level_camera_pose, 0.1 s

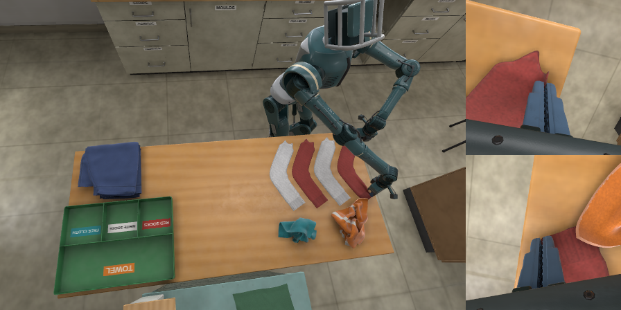R 865 1300 337, 12 97 -23, -87 0 -50, 2. L 831 1298 657, -1 100 1, 99 1 12, 2. Base. Camera 1323, 7 92 38, 100 -8 0
R716825334512597477413500450002 L708824414499600501599501512002 B500500500

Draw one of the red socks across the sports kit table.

R716816336513597478413500450000 L707815415500600501599500512000
